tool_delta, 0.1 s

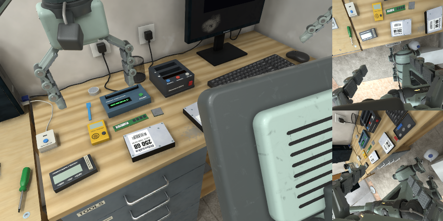R 341 264 443, -59 80 10, 73 58 -35, 116. L -138 249 321, 0 100 0, 88 0 48, 116. Camera 579, -3 68 73, 100 4 0

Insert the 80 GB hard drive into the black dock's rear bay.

R514499499510493514500 L500500500
